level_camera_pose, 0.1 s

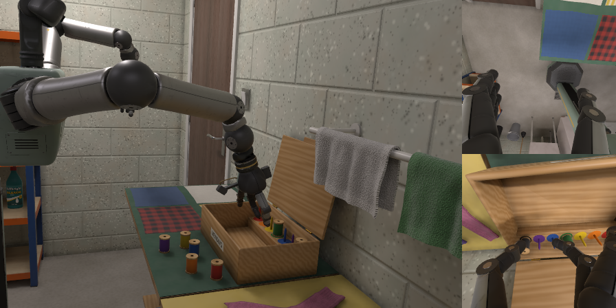R 107 381 1040, 33 94 12, -33 0 94, 43, tips 0 -31 145, 23 103 129, 0 30 146, -23 102 129. L -426 185 1709, 0 100 0, 33 0 -94, 126, tips 0 76 145, 23 -74 147, 0 -74 147, -23 -74 147. Base. Camera 527, 1 20 98, 100 -6 0
R527595510533594512467500594043t500500500i500500500m500500500r500500500 L393546677500600500533500406126t500500500i500500500m500500500r500500500 B500500500

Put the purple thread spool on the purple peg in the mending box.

R517596512532594512467500594043t500499500
